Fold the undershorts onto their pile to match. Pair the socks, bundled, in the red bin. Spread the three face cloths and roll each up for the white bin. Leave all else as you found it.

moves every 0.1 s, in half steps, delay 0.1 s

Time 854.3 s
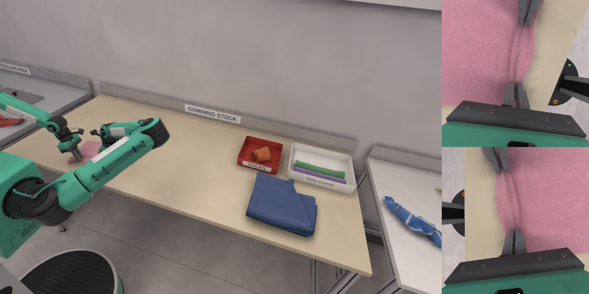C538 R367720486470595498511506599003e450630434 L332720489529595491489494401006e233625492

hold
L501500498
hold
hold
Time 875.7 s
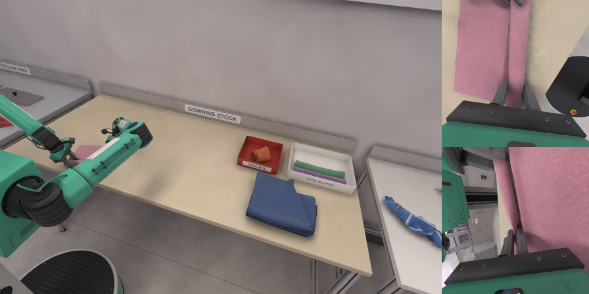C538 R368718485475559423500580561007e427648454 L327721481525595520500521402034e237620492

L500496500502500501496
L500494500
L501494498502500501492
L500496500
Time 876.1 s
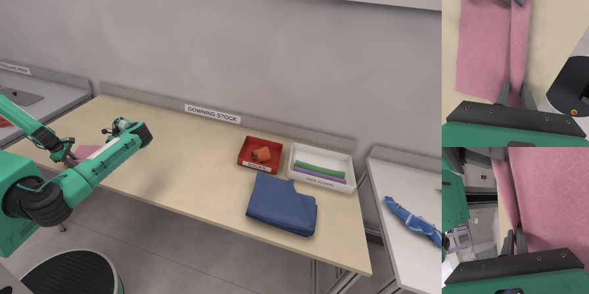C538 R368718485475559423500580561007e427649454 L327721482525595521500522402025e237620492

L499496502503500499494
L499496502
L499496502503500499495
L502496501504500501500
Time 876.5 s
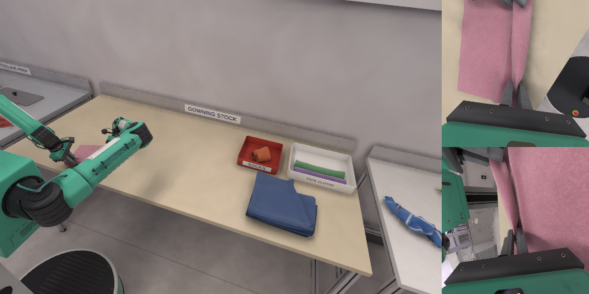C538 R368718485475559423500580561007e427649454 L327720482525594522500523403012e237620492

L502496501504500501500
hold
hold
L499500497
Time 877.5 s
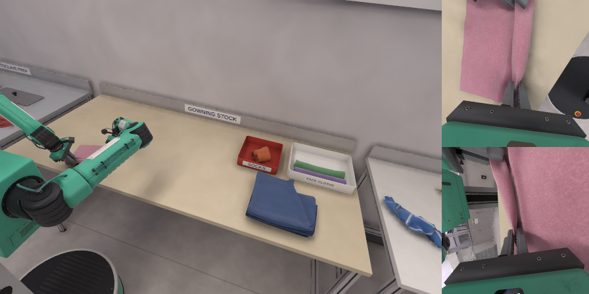C538 R368717484475559423500580561011e428648454 L327720483525594524500525403008e237620492

R502482488500500500526e503486497
R500486494
R501492498503500499503
R499496508507500498500
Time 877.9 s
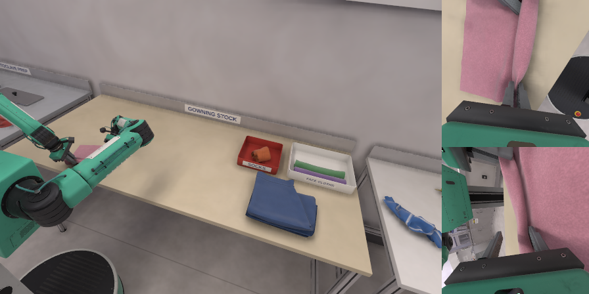C538 R368714482475559423500579561058e430645452 L327720483525594524500525403008e237620492

R500496517515500499504
R500498523519500501500
R500498523519500501500 L501498498498500499500
R499496519523500500500 L500498496483500500500
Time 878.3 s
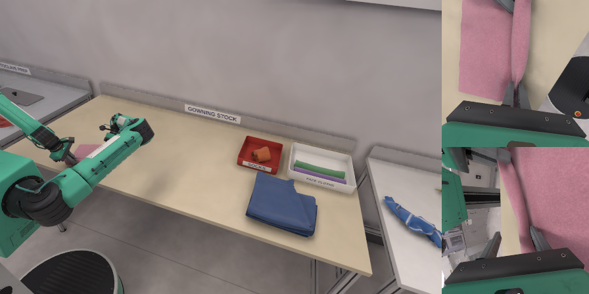C538 R368713486475566429500574568064e430642452 L327720483525594524500525403008e238620492

R500492511528500500500 L499498497468500501500
R500488506530500500500 L500496500461500501500
R500486506530500500500e520466482 L501496503460502500500
R501484509528502500500e518466481 L500496504460502500500
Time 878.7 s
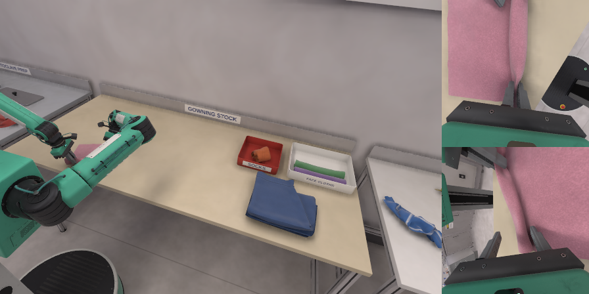C538 R368712489475578442500560580064e433637449 L327720483525597506500506400008e233621491

R502486507530502500500e521468478 L500494504460500500500
R500490506536500501500 L499496504461500501500
R500490506543500499497 L499496502462500499500
R500490506547500500500 L500496500464500499500
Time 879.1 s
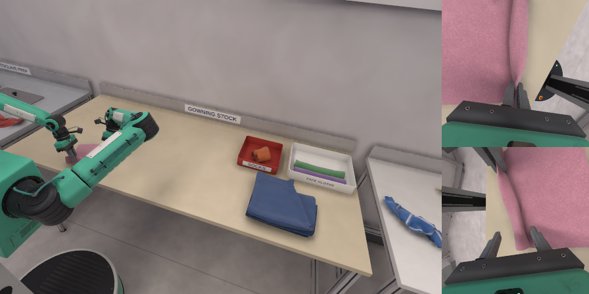C538 R368709491475591466501536593064e440627442 L327719485525593474500474404007e228631492

R500492504549500501500 L499496502464500499500
R501494503547500500500 L501494503464502499500
R501494503545500500500 L500494504461502501500
R500496496534500500500 L500498504461500501500
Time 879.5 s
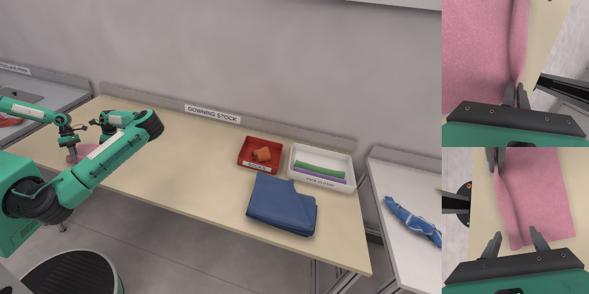C538 R368708492476597495501506600061e446622435 L327718485525585453500452412007e228638494

R499500487521500501500e509482482 L499500504460500500500e521544512
R499504480513500500500 L500502504458500499500
R500504477511500500500 L500502504460500500500
R500502483 L499502502474500501500
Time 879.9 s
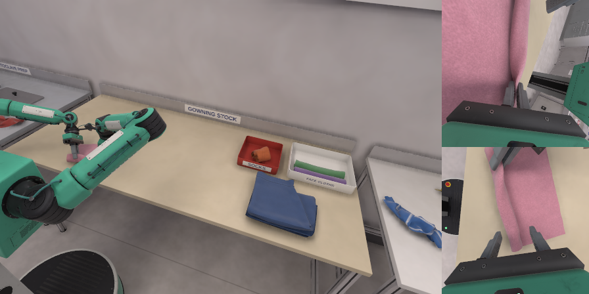C538 R368709491476596513500487599061e448617430 L327718487525567430499428430007e231648496

R501500492
L501498498
L501498498500500500500
hold
hold
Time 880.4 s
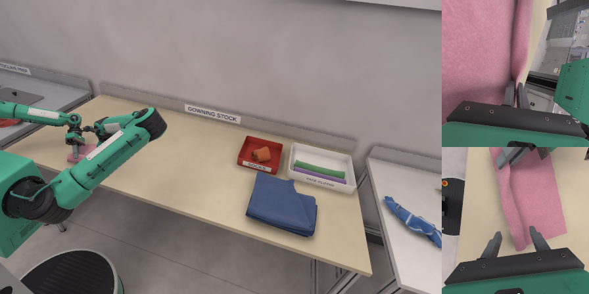C538 R368709489476596515500484599061e449617429 L328719487525559423500421439007e233652497

R500514506511500500496
R500528513519500501495
R499536508515500501500
R499536502
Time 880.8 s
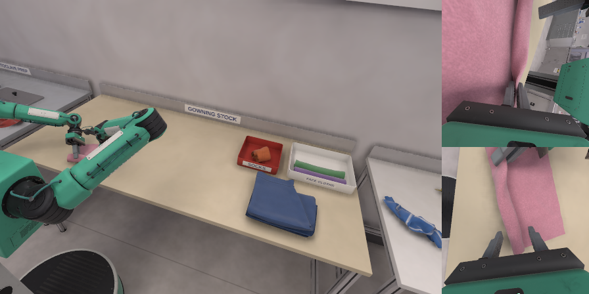C538 R368713491475594523500476597056e449617430 L328719487525559423500421439007e233652497

R499532497
R501524498500500500486
R501514498
R501506498500500500494
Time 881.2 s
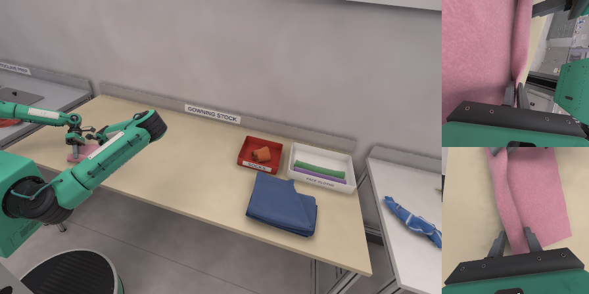C538 R368720491475594524500476597042e449621432 L328719487525559423500421439007e233652497

hold
R498498499500500500494
R498496499
R500496500501500498494
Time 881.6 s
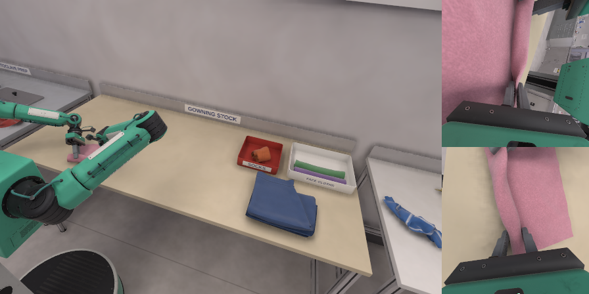C538 R368720491475594524500476597030e448621432 L328719487525559423500421439007e233652497

R501496498
R501496498502500501493
hold
R501496498502500501493
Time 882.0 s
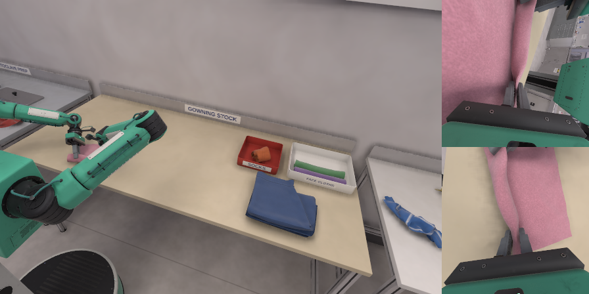C538 R368720491475594524500475597017e448621432 L327719487525559423500421439007e233652497

R499496497503500499500e492492504
R498496499503500499495e495494502
R498498499503500499500e504508501
R501498498504500501500e509518499
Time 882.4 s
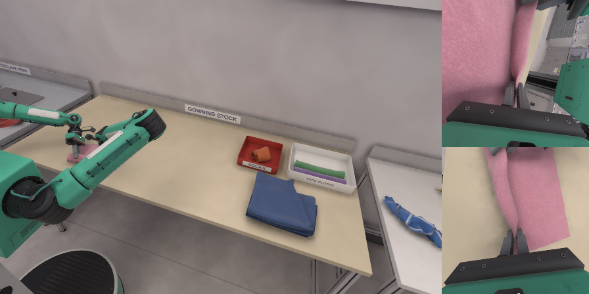C538 R368719491476594526500473596009e448620432 L327719487525559423500421439007e233652497

R501498498e506512500
Re501508503
hold
hold
L499490491500500500513
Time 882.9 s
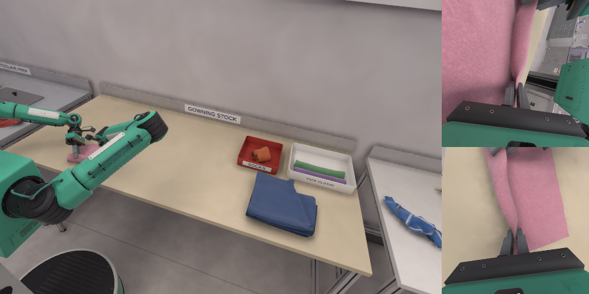C538 R368719491475593527500472596009e449621431 L328719487525559423500421439007e233652497

L499484485500500500529
L499480485
L500482489500500500520
L500486494
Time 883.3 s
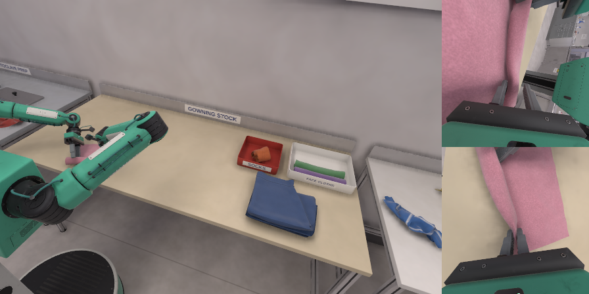C538 R368719491475593527500472596009e449621431 L327716485525559423500421439036e232650496

L499490497502500501503
L499492508506500500500
L500494517515500499503
L501496522519500501500
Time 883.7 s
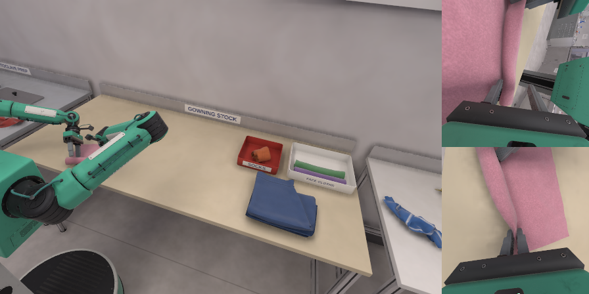C538 R368719491475593527500472596009e449621431 L327714485525560424500422438055e232649496

R501498498496502499500 L499494521519500501500
R501498496482502497500 L499494515522500499500
R500498496467500498500 L499490508528500500500e496462494
R499496497459498502500 L500486506530500500500
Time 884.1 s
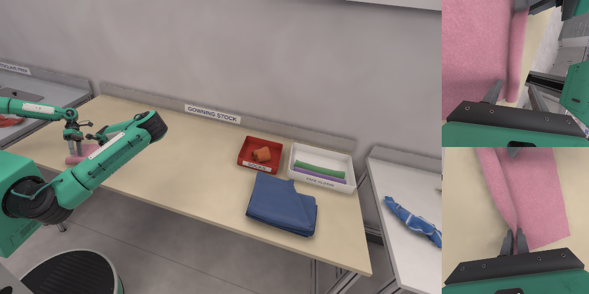C538 R369719491476595522501477597009e449622432 L327713490525571434500432427058e231645495

R500494500457500501500 L502482507530500500500
R499494502457500501500 L500484504530500500500
R497496501457500501500 L499486504530500498500
R500496500460500500500 L500490506537500499500
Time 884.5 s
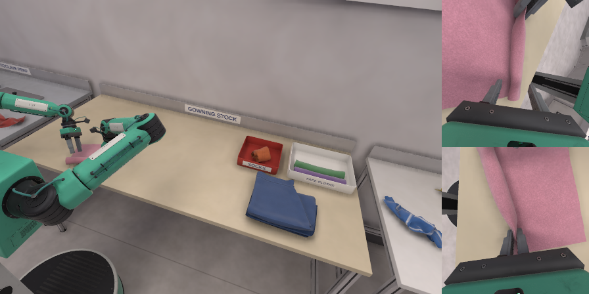C538 R369718491475597492501508600009e445628438 L328710492524583451500449414058e229636493

R500496500462500499500 L499494508542500501500
R501494498464500499500 L500496506547498500500
R501496498466500500500 L502496507548498498500e506446485
R501496498466500500500 L502496507547500500500
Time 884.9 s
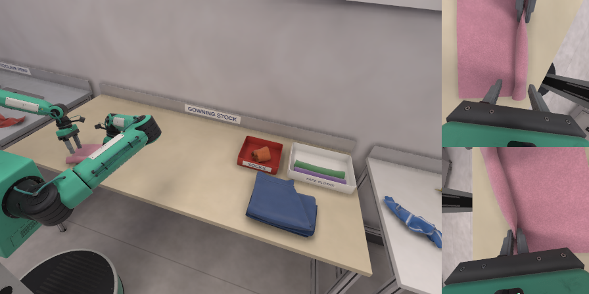C538 R368718492475590465501537593008e439634445 L327709494525594478500477403058e227627490

R501496498464500499500 L500496506546500502503
R500496500461500501500e451534535 L499498497536500501500
R500498500459500502500 L500500487523500500504
R500500500457498501500 L500504477517500500500
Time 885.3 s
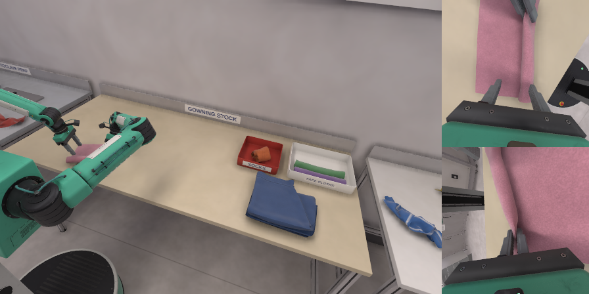C538 R368717492475577442501560580008e431641451 L327709495525597508500508400061e229616487

R500502500460498500500 L500504472515500499500
R499500497475500499500 L501502479511500500500
hold
R501498496
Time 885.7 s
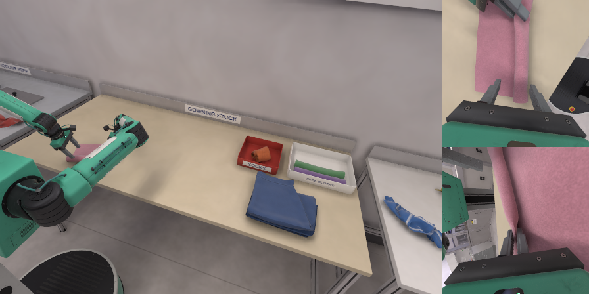C538 R368717492474559423500579561008e422650457 L327710490525595518500519402064e232613487

hold
L499500497502498501491
L500512489516492502500
L501522479532486501496
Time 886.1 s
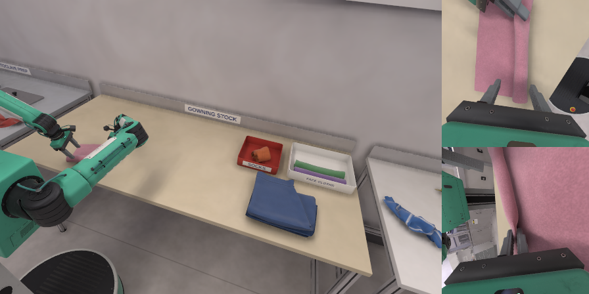C538 R368717492475559423501579561008e422650457 L327710490525595519500520402057e232613487

L504526482530488500500e555504518
L505526493518496498500e537516516
L500526500511500500500e517528517
L497522501510500502488e511536517
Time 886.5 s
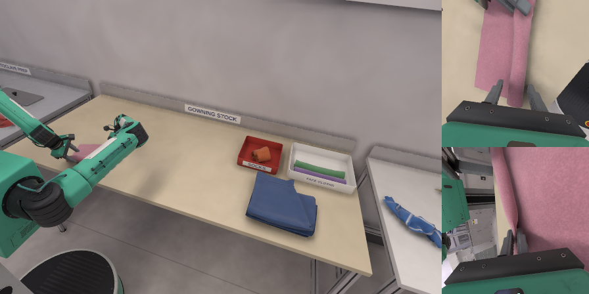C538 R369717492475559423501579561008e422650457 L328715488522590538507537407053e242614490

L499512502515498501500e516528514
L501504503517500500493e523516508
L500502500513500500500
L498502499506500502493
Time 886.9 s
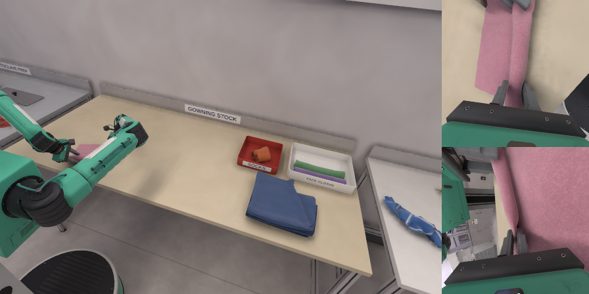C538 R368717492475559423501579561008e422650457 L328719488522586546507546411035e245619493

hold
L500500500500500500500
hold
L501498498500500500494
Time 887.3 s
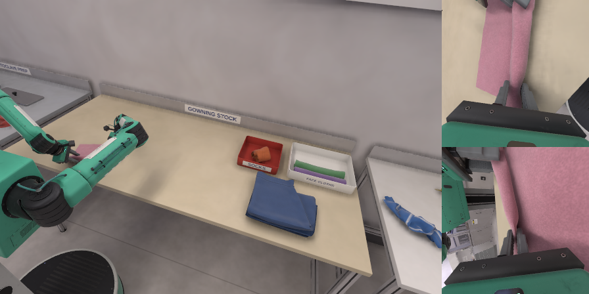C538 R368717492475559423501579561008e422650457 L327719489521585548506548413028e246619493

L501498498
hold
hold
L501500498500500500490
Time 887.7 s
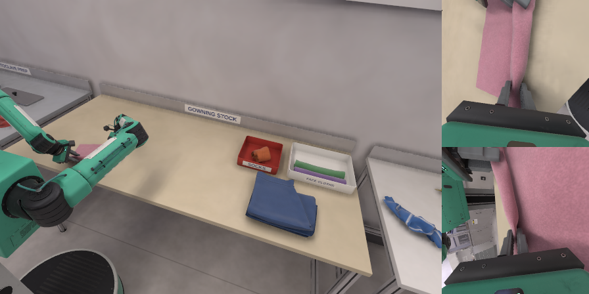C538 R368717492475559423501579561008e422650457 L327719489521585548506548413022e246619493

hold
L500498500
hold
L501498498500500500494
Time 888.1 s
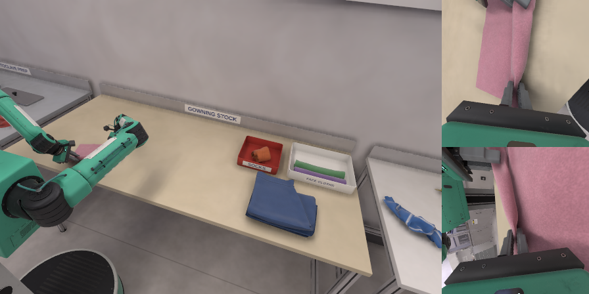C538 R368717492475559423501579561008e422650457 L327719489521585548506548412012e246619493

L501498498
hold
hold
L499498497
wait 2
R499492491500496500512
R499484485500494500528
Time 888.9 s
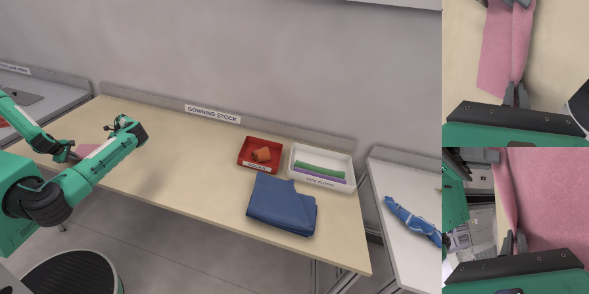C538 R368717492475559423501579561008e422650457 L327719489521585548506548412007e246619493

R501480485500494500500
R502482490500494500520 L501498498
R501484492500492500500
R501488496500494500500
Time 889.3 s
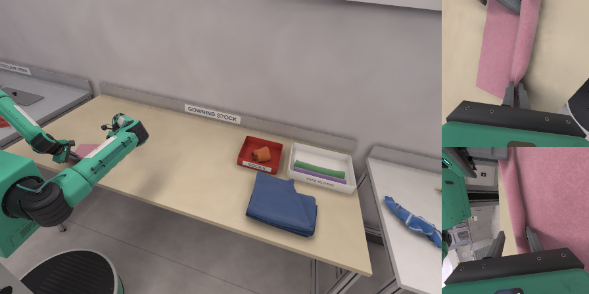C538 R368714490478559422498579561052e423648456 L327719489521585548506548412007e246619493

R500492506506496500500
R498494516515498501505
R499496521519500501500
R499496521519500501500 L499498497498500499500
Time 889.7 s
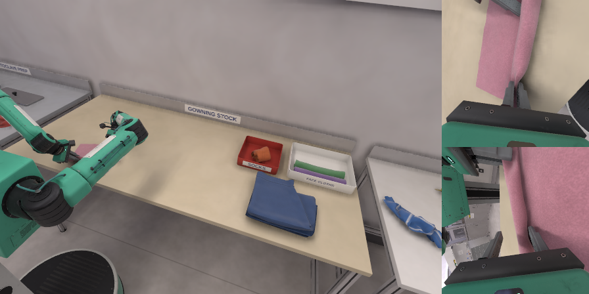C538 R368712492481563425496576565057e422646456 L327719489521585548506548412007e246619493

R499494515521500501500 L500500496481500499500e469508497
R499492508523500502500 L500502496462500499500e440524495
R499488504523500502500 L499500497455500496500
R499486504521500501503e518472485 L498498499453500495500
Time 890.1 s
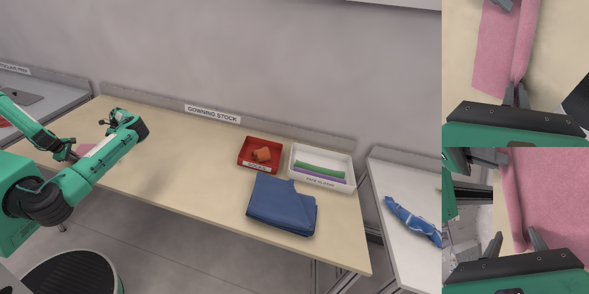C538 R368712495480573435495566575057e425642455 L327719489522591536507536407007e240621493

R501486503521500501500e518472485 L501494503452500497500
R501488503523500502500e518472485 L500494504452500497500
R501488503523500502500e521478484 L500494504453502495500
R499490504523500502500 L499494502453502495500
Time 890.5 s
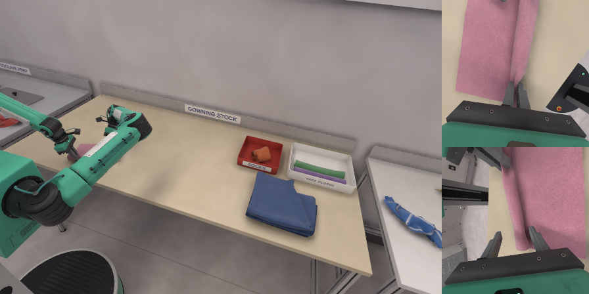C538 R368709496479582447494553585060e429635451 L327719490524597504508502400007e231624491

R498494506531500503500 L499496502456500497500
R499496508542500503500 L499496502460500498500
R502496507547502505500 L500496500463500497500
R502496507547502505500 L500496500463502497500
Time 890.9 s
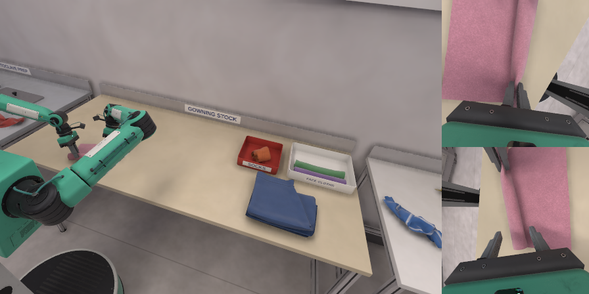C538 R368708498478592468493531595060e436630446 L327718491527593473507470405007e226633492

R500496506546500502500e535472464 L502496501463502497500
R500496506546500502500 L501496503463500497500
R499498497535500504500 L499498504463500497500
R500500489522500504503 L499500504458500497500
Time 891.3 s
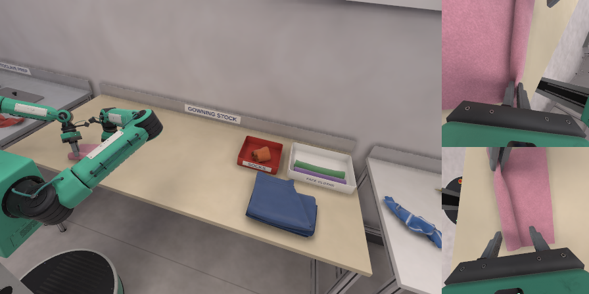C538 R368708500476597501493497600060e444624437 L327717492529581449506446416007e227643494

R502504484516500502500 L500502504456500497500
R501504479515500501500 L500502504458500497500
R502502484511500500500e506490489 L499502502475500499500
R501500492504500500500e499494497
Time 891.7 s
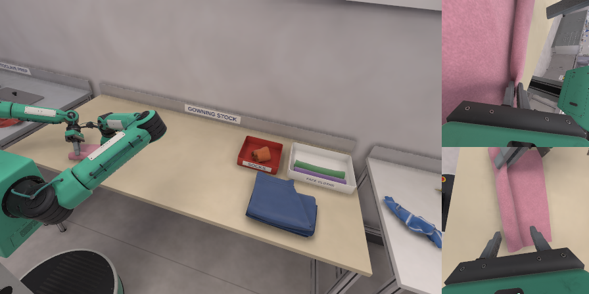C538 R368709497474595515493483598063e448622433 L327718493530562427505423436007e230653496

hold
L499498497
R501500498502500501496
R501512498511500500500
